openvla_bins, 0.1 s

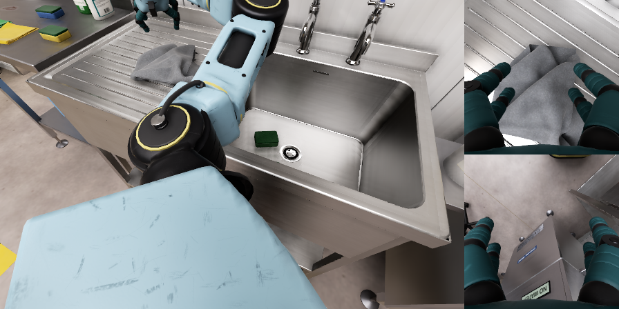R 427 301 109, 0 60 80, -34 -75 56, 112, tips 19 -66 131, 19 66 131, -19 66 131, -19 -66 131. L -221 -411 636, -11 1 99, 98 -15 11, 75, tips 19 47 132, 19 -45 132, -19 -45 132, -19 45 132. Camera 1300, 0 -59 -80

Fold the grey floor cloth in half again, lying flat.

128 128 128 128 128 128 255 128 128 128 128 128 128 128 128 128 128 128 128 123 123 132 128 127 128 227 128 129 128 128 127 128 128 127 128 128 129 128
